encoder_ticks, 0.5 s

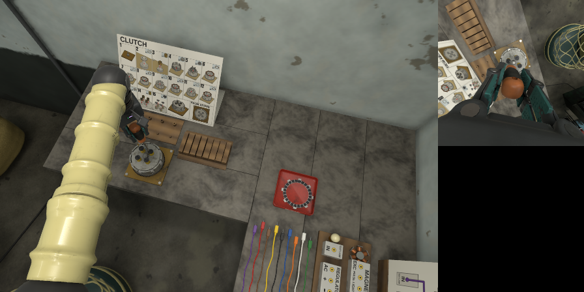R joints 144 20 33 84 -34 -77 -30, 803 -175 282, -3 -1 -100, -86 51 2, 31. Torso joints 480. Base. Camera 543 -580 1071, 37 17 -91, 41 -91 0
3684,2276,2419,3000,1656,1174,1702,31,480,0,0,2048

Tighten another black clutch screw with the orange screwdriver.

3645,2375,2566,3066,1499,1124,1078,0,480,0,0,2048
